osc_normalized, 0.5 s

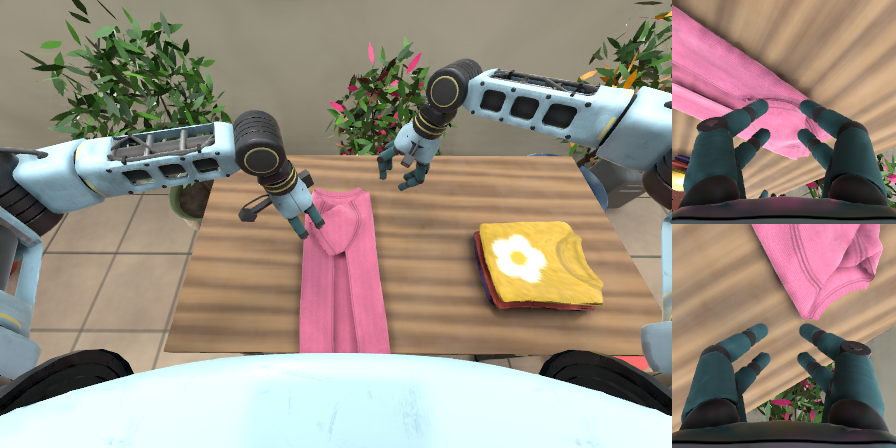R 519 -138 96, -1 23 -97, 47 86 20, 32, tips 19 -24 131, 19 24 131, -19 24 132, -19 -24 132. L 400 66 88, 1 -19 -98, 83 55 -10, 32, tips 19 24 131, 19 -24 131, -19 -24 131, -19 24 131. Base. Head 0 60. Camera 121 0 568, 49 0 -87, 0 -100 0

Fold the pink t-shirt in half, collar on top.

[0.002, 0.129, -0.074, 0.031, 0.139, -0.502, 0.43, 0.000, 0.000, 0.000, 0.000, 0.000, 0.000, 0.000, 0.000, 0.000, 0.000, 0.000, 0.000, 0.258, -0.030, -0.059, -0.061, -0.067, -0.299, 0.42, 0.000, 0.000, 0.000, 0.000, 0.000, 0.000, 0.000, 0.000, 0.000, 0.000, 0.000, 0.000, 0.000, 0.000, 0.000, 0.000, 0.000]
